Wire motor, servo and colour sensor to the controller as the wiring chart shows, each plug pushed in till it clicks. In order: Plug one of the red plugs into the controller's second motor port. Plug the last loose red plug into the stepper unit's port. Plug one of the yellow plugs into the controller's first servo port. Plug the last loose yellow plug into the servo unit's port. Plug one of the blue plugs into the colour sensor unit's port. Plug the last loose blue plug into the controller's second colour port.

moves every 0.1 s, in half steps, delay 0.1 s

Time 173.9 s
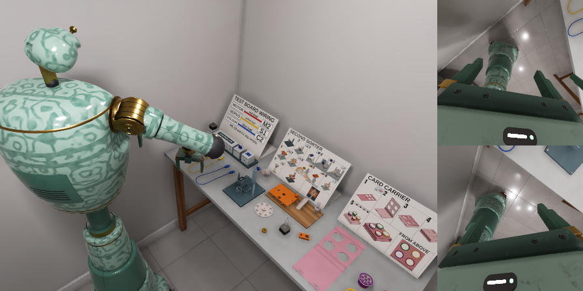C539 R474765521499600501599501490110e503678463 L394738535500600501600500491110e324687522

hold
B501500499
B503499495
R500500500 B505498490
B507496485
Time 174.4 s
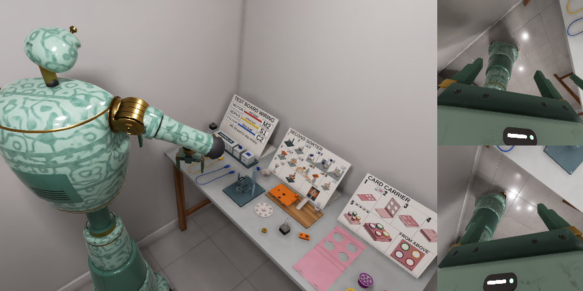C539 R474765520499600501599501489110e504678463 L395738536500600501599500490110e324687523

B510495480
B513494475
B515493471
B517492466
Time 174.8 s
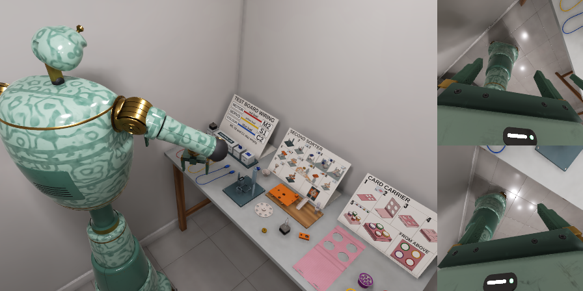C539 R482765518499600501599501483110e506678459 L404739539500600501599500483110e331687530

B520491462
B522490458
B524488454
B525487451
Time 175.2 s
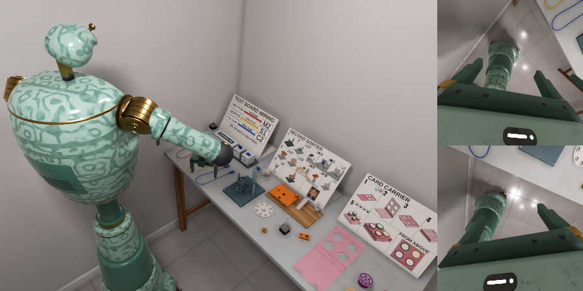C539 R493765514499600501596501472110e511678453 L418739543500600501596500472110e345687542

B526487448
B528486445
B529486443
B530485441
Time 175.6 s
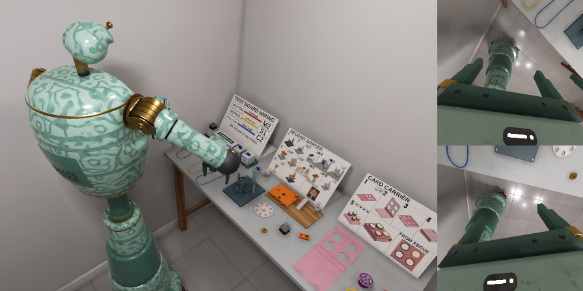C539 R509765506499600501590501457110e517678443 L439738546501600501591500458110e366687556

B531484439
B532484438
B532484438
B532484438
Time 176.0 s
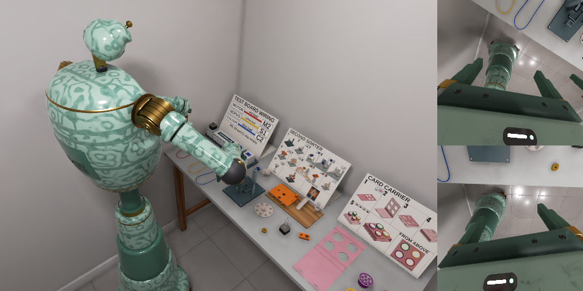C539 R525765493499600501581501442110e522678430 L464739546501600501582500442110e393687568

R498498499 B531484438
L498498499 B531484438
B531485439
B530485441
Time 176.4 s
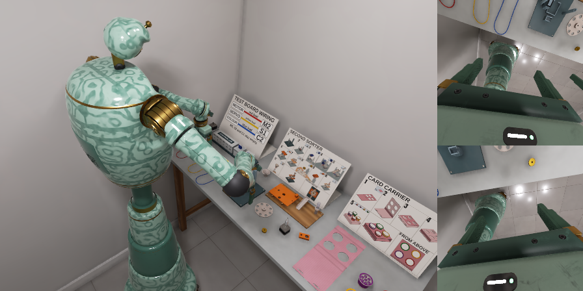C539 R539765478500600501569501428110e524678416 L488738540501600501570500428110e422687575

B529485443
B528486445
B527487448
B525488451
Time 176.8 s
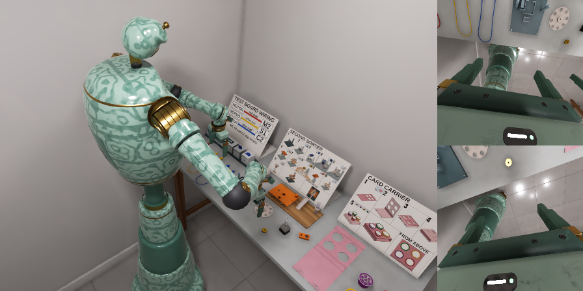C539 R549765462500600501556501417110e524678403 L509738532501600501557500418110e450687578

B523489454
B522489457
B520490462
B518492466
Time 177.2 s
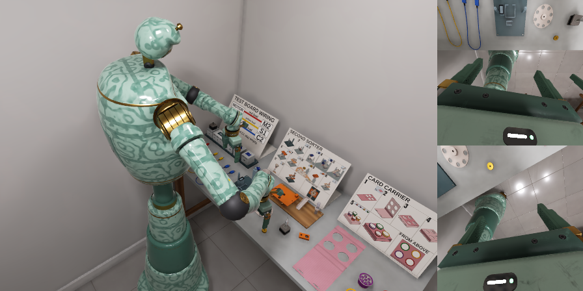C539 R555765448500600501545501411110e522678393 L524738523501600501546500411110e473687576

B515493471
B513494475
B510495480
B508497485
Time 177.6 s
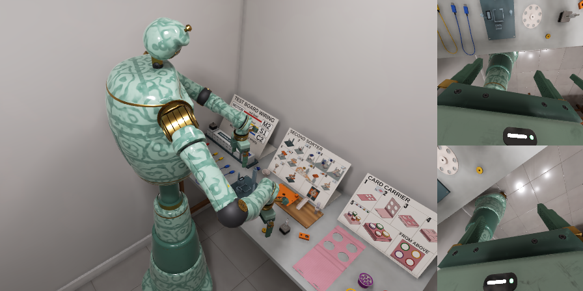C539 R558765439500600501538501407110e520678387 L534738516501600501538500408110e488687573

B505498490
B503499495
hold
hold
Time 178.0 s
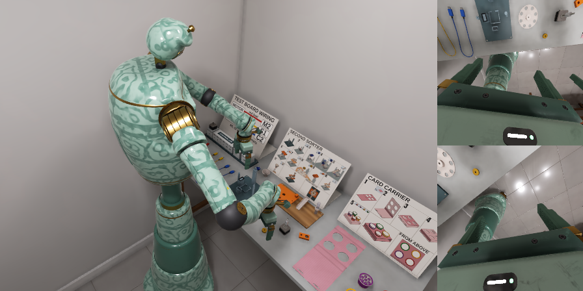C539 R558765437500600501535501406110e519678384 L536738514501600501536500407110e493687571

hold
hold
hold
hold
L503500504496500500500
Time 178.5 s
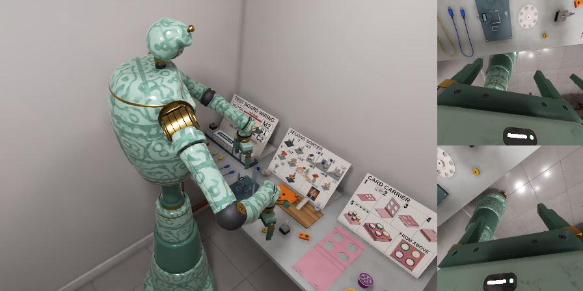C539 R558765437500600501535501406110e519678384 L536738514501600501536500407110e493687572

L506500510491498500500e488512506
L514500518489496499500e479520508
L518502526485494499500e472524511
L522504542481492498500e463528518
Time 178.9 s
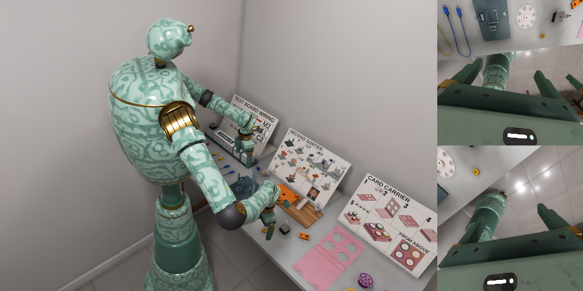C539 R558765437500600501535501406110e519678384 L538738517501600494537494407110e491689573

L523510559480490495500e452534522
L522514579481488493500e445536523
L518522602484486492500e437536525
L511530627486484491500e430536526
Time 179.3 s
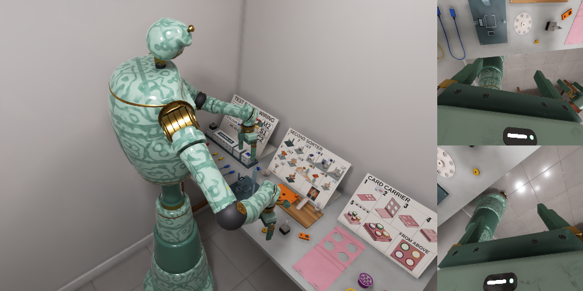C539 R558765437500600501535501406110e519678384 L543741531505598480544480412110e481695577

L498538649492482489500e420534528
L478544671496480489500e416530529
L457548688504480491500e409524528
L434548699511480492500e407520527
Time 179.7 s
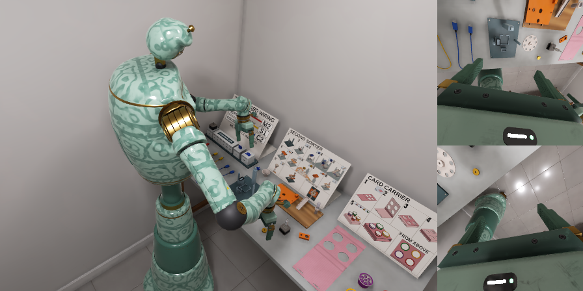C539 R558765437500600501535501406110e519678384 L542749563515596476553472420110e466702583

L415542703517482493500e407512527
L398534702520484496500e409506523
L384524693523486498500e415500521
L376514678526488501500e420496519
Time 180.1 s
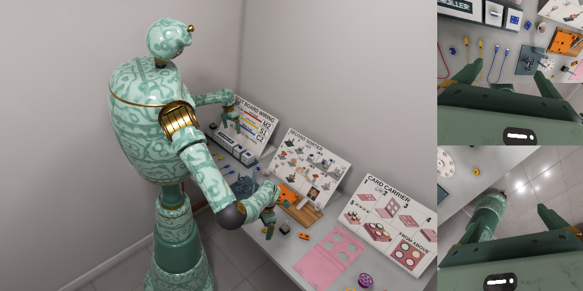C539 R558765437500600501535501406110e519678384 L524757605521597488562477425110e447705589

L376504658527490504500e430492517
L384494637524492505500e440490514
L398488613522494506500e450490512
L416486588519496507500e460490510
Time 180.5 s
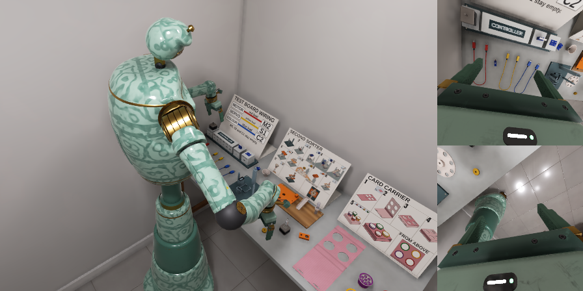C539 R558765437500600501535501406110e519678384 L499758637520598506567491426110e431703593

L436488565514496507500e472492507
L460492538509498504500e483494503
L483496516
hold
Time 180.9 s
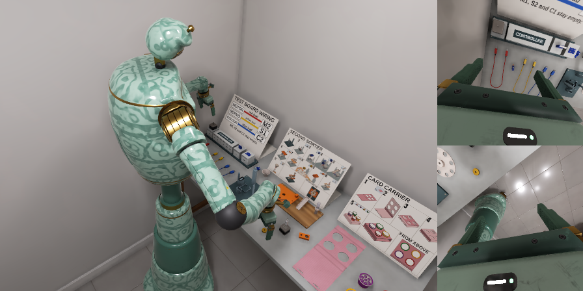C539 R558765437500600501535501406110e519678384 L487756649516598515568500427110e425701594

hold
hold
hold
L498500499
R500506500e500508500 L498506499e496504503
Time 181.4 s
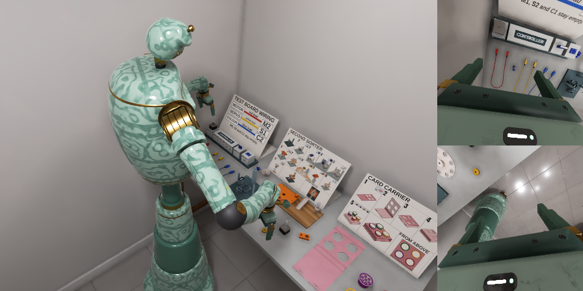C539 R558765437500600501535501406110e519678384 L487756649516598515568500427110e425701595

R500518500e500520500 L500518500e494512508
R498530499e500532500 L500530500e493524510
R500538500e500540500 L500540500e494532508
R500548500e499546502 L500548500e494536508
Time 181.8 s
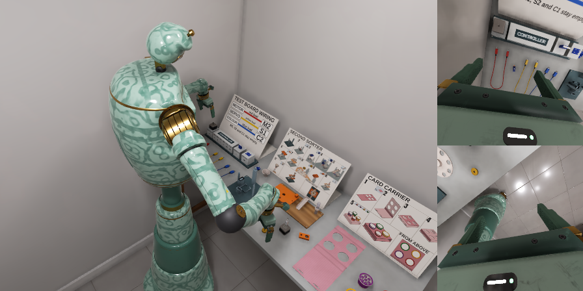C539 R558770437500600501535501406110e519681384 L487760649516598515568500427110e424704596

R500554500e498550504 L500552500e495538506
R500548500e499546502 L500548500e495538506
R500544500e500544500 L500546500e495538506
R498544499e500544500 L498544499e495538506
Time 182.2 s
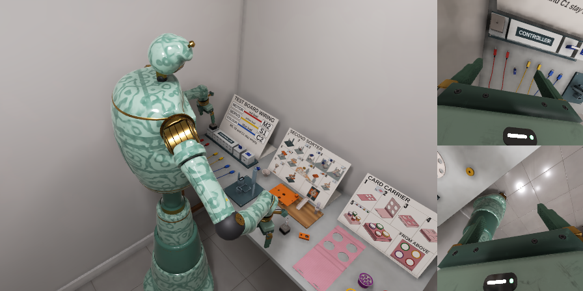C539 R558781437500600501535501406110e519691385 L487771649516598515568500427110e423712597

R498546499e500544500 L498544499e496538505
R500540500e500542500 L500540500e496538505
R500540500e500542500 L500542500e496538505
R500540500e501542498 L500540500e495536506
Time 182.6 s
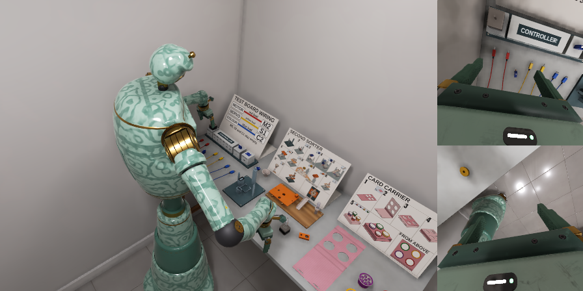C539 R558790437500600501535501406110e519701385 L487780649516598515568500427110e422720598

R500542500e500542500 L498540499e495536506
R500540500e500542500 L498540499e496536505
R498542499e500542500 L500542500e497536505
R498540499e501542498 L500540500e497536507
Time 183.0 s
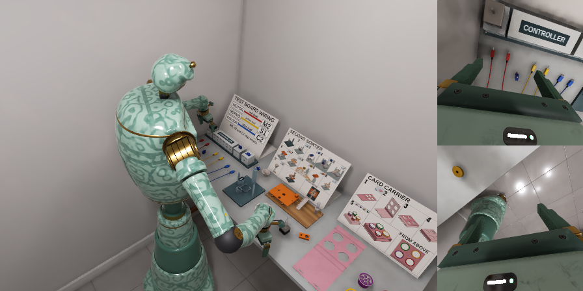C539 R558799437500600501535501406110e519709385 L487789649516598515568500427110e421727600

R501540498e501542498 L500540500e496536509
R501542498e500544500 L500542500e496536509
R500544500e500544500 L500544500e496534509
R499542502e502542501 L500540500e495532511
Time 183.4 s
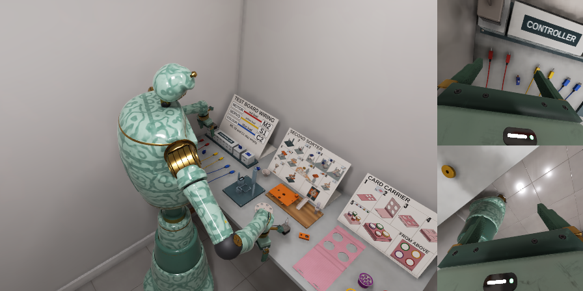C539 R558808437500600501535501406110e519718385 L487798649516598515568500427110e420735601

R500534500e504538497 L500534500e492528512
R498524499e503530495 L500524500e490522515
R500512500 L498512499e491508514
Le496496509
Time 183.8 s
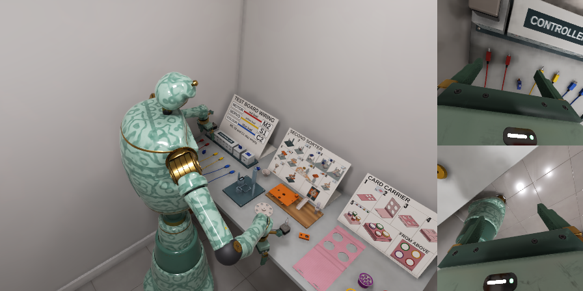C539 R558814437500600501535501406110e520726384 L487805649516598515568500427110e419741604

hold
R498502499
hold
L500500500500500500460
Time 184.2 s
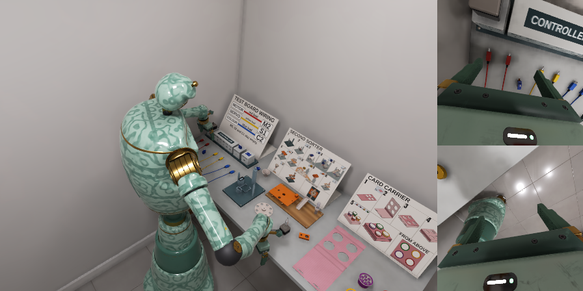C539 R558814437500600501535501406110e520727384 L487805649516598515568500427110e418740605

L501512498500500500460
L499530497500500500460
L497538496500500500460
L496534498500498500461
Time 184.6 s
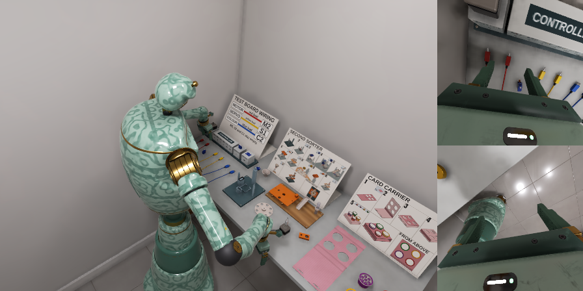C539 R558814437500600501535501406110e520727384 L487809649516598515568500427050e419741604

L499524497
hold
hold
hold
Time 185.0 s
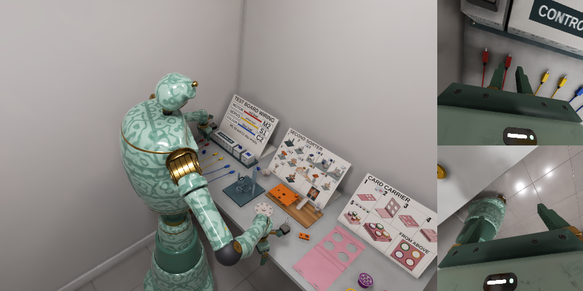C539 R558814437500600501535501406110e520727384 L487813649516598515569500427026e420743603

hold
L498520504
L498540508500498500500
L498546508
L498540504
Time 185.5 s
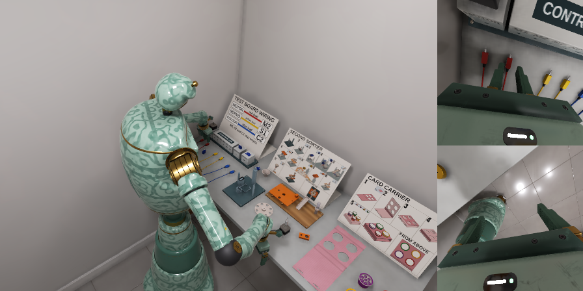C539 R558814437500600501535501406110e520727384 L487817649516598515569500428026e422744602

L497534501
L498526499
L500514500
hold
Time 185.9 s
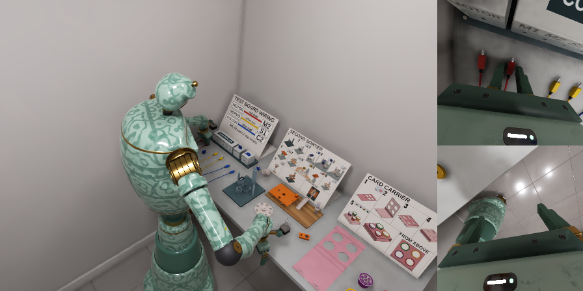C539 R558814437500600501535501406110e520727384 L487824650516598515569500428026e426746600

hold
hold
L498500499500500500474
hold
hold
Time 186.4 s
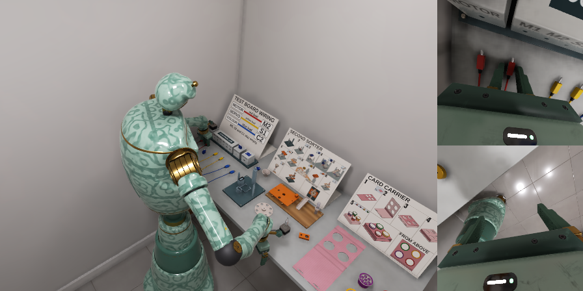C539 R558814437500600501535501406110e520727384 L487825650516598515569500428013e426747600

hold
L502486501
L509464500
L523454498500502500500
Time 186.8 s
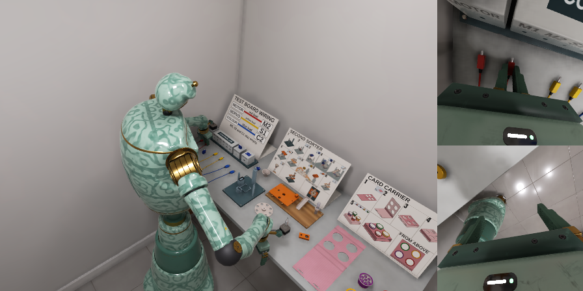C539 R558814437500600501535501406110e520727384 L487823650516598515569500428012e425746600

L544460492499506502500
L553476492497508501500
L549492499
L533502505500504500500
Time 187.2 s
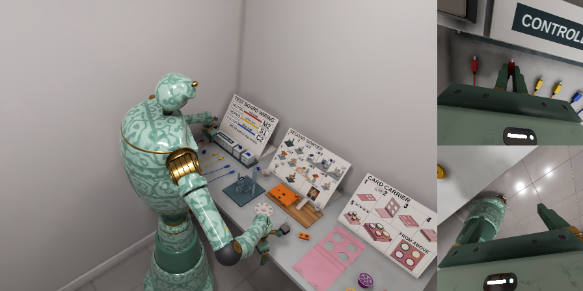C539 R558814437500600501535501406110e520727384 L496816649516598514567500425012e429745602

L516502503
hold
hold
hold
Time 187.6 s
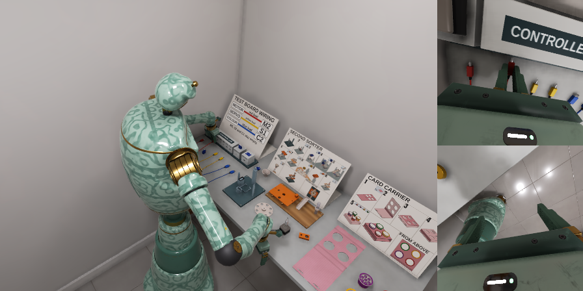C539 R558814437500600501535501406110e520727384 L499817649516598514566500424012e434746603

L502500501
L503502504501500498500
L508502506
L511500510
L513498510
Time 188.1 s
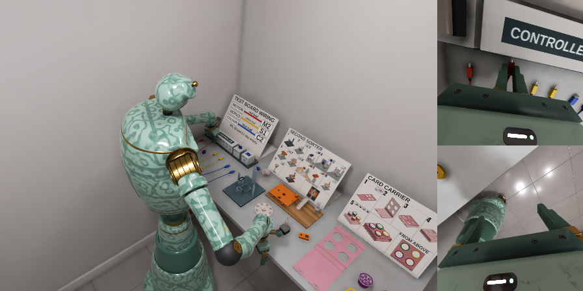C539 R558814437500600501535501406110e520727384 L500817650516598514566500424012e435746603

L512498512
L514498513
L515498514
L514500513
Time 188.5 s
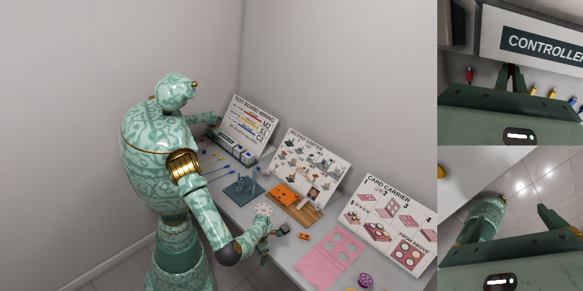C539 R558814437500600501535501406110e520727384 L501817651516598513565500424012e438745603

hold
L505500504
L500500500
L498500499
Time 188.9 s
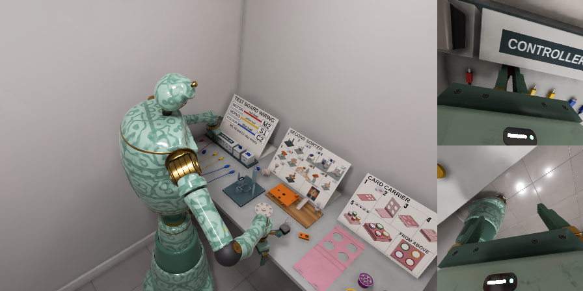C539 R558814437500600501535501406110e520727384 L502817652516598514565500424012e439745603

L497498496
hold
hold
hold
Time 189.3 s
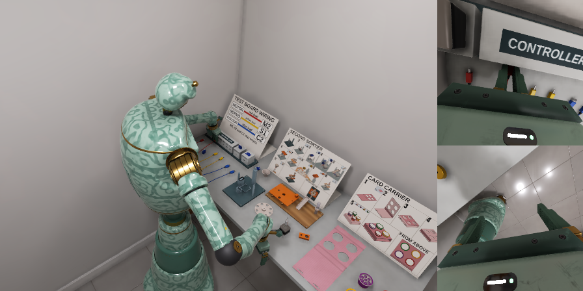C539 R558814437500600501535501406110e520727384 L502817652517598514566500425012e438745603

L497498496500500500514
L497498496500500500510
hold
hold
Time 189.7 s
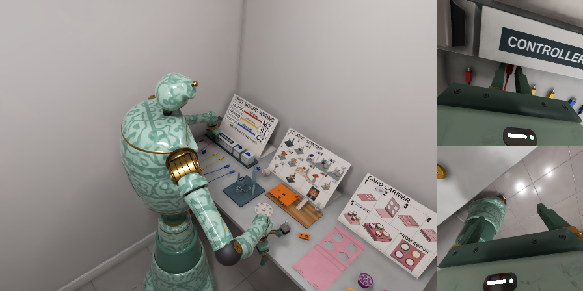C539 R558814437500600501535501406110e520727384 L502817651517598514566500425022e437745603

L496488500
L490466498
L468460502502500501500
L438476515503498504500
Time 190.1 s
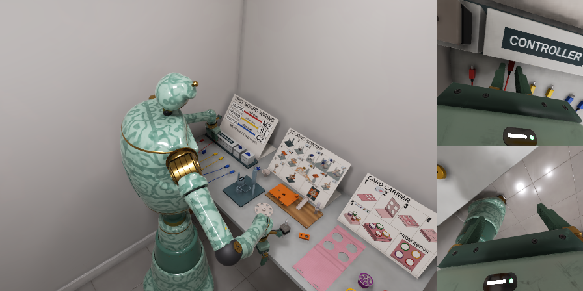C539 R558815437500600501535501406110e520727384 L500813651517598515566500425022e435745604

L414494528505496504500
L405504532505498504500
L417508529505498504500
L439506522
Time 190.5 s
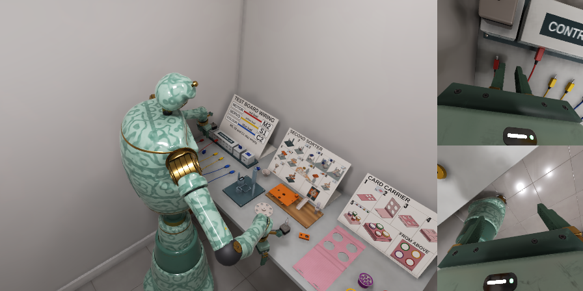C539 R558814437500600501535501406110e520727384 L483812657513597518567505426022e422741605

L463502513504498502500
L484502506
L495500502
hold
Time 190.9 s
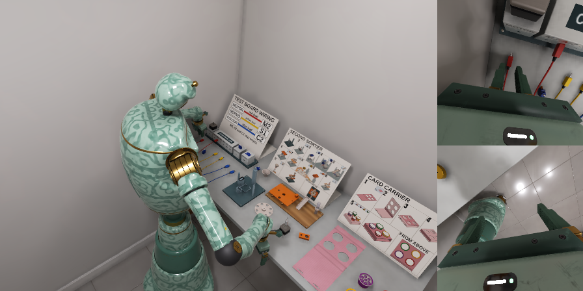C539 R558814437500600501535501406110e520727384 L476812659512597520568507427022e416739605

hold
L500520504502498505504
L501540507506496507500
L504546506506498507500
L501540503
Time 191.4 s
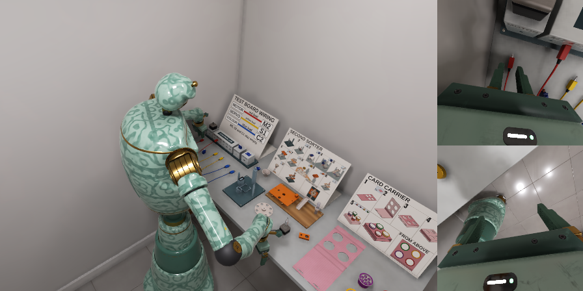C539 R558814437500600501535501406110e520727384 L476816660509597522569510428026e419741605

L499534502502498501500
L498526499
L500514500
hold
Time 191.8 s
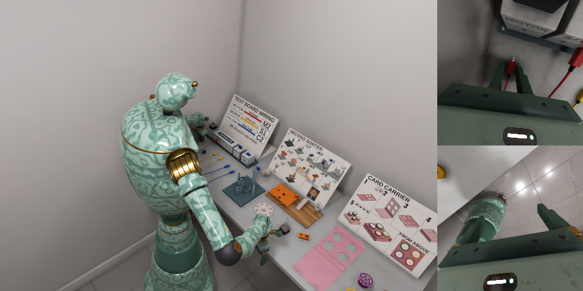C539 R558814437500600501535501406110e520727384 L476824661507597523569512429026e424744603

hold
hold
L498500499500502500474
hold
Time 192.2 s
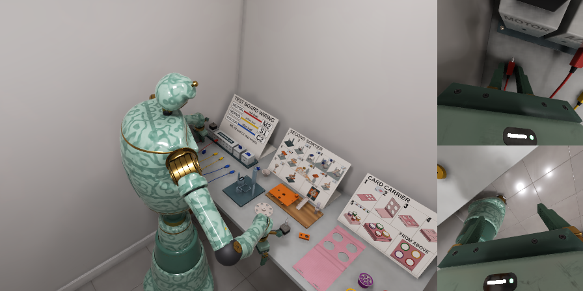C539 R558814437500600501535501406110e520727384 L476824661508597524569512429020e424744603

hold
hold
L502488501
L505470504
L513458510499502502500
